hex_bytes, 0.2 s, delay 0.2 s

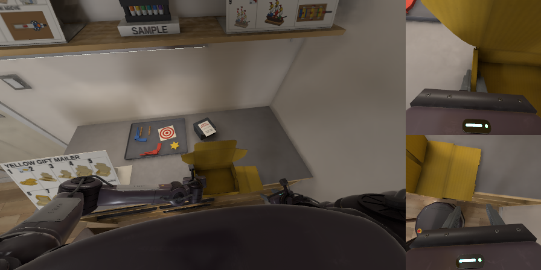R 347 770 164, -17 88 43, 94 1 35, 60. L -47 751 249, -6 82 58, 100 1 10, 9. Base. Head -9 54. Camera 1589, 0 81 58, 100 0 0

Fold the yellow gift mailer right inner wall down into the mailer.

7BC81D89175F87D90C7488037FD7FA7F98117F9F14800800800800800
